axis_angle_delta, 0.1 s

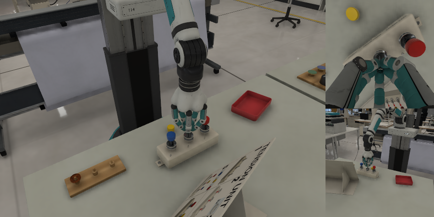R 680 -69 108, 0 0 -100, 99 11 0, 9, tips 0 -11 147, 12 -4 146, 8 11 146, -8 10 146, -10 -3 147. Camera 1174 -367 628, -73 31 -61, 43 90 -5

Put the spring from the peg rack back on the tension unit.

position: 0.0 0.0 -0.5; rotation: 0.98 -0.21 0.04 0.1; gripper: 0.0; thumb: 0.0 0.6 -0.3; index: -0.9 0.1 -0.5; middle: -0.6 -0.7 -0.5; ring: 0.4 -0.8 -0.5; little: 1.0 0.5 -0.6
